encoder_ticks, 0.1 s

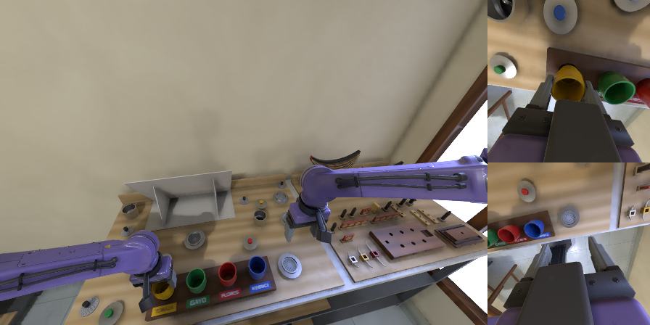R joints 162 43 20 129 -35 -72 65, 393 -239 242, 0 0 -100, 0 -100 0, 74. L joints 116 52 44 127 -72 -72 90, 388 200 95, 0 0 -100, 1 -100 0, 58. Torso joints 764. Base. Camera 137 -16 717, 80 -14 -58, -18 -98 0
3890,2541,2277,3511,1645,1234,2791,74,3368,2641,2552,3493,1228,1227,3073,58,764,0,0,2048

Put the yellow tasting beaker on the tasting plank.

3890,2541,2277,3512,1645,1234,2791,74,3364,2640,2550,3491,1222,1231,3071,46,764,0,0,2048
